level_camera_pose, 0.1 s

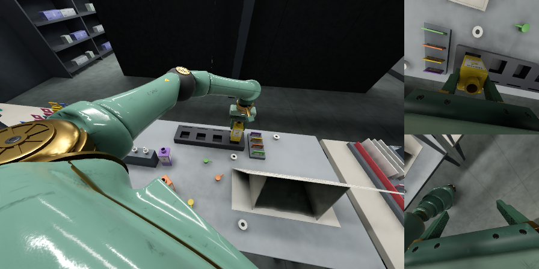R 549 197 -329, 0 100 0, 77 0 -63, 110. L 182 494 482, -1 100 0, -99 -1 14, 50. Base. Head 39 49. Camera 635, 0 75 66, 100 0 0
R637549168500600500577500437110 L545623370499600500401499514050 B500500500 E500500

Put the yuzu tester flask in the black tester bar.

L545625370499600500401499514040
